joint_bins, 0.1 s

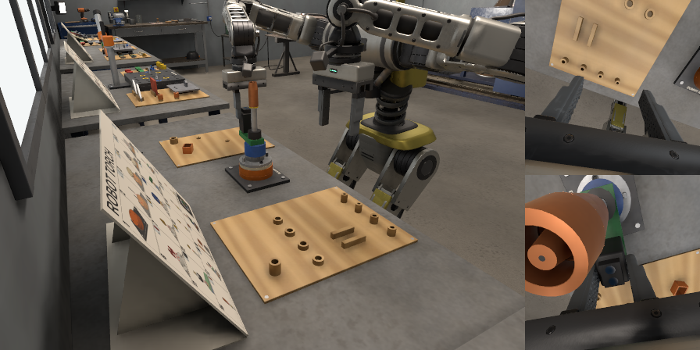R joints 110 25 -107 102 -74 79 168, 415 -67 950, 0 0 -100, 100 -9 0, 33. L joints 102 68 -84 117 102 -103 -120, 371 288 1010, 0 0 -100, 17 -99 0, 70. Torso joints 368. Base. Camera 814 835 1236, -40 -81 -44, -89 45 -2

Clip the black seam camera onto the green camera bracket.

128 128 128 128 128 128 128 54 128 128 128 128 128 128 128 161 128 128 128 128
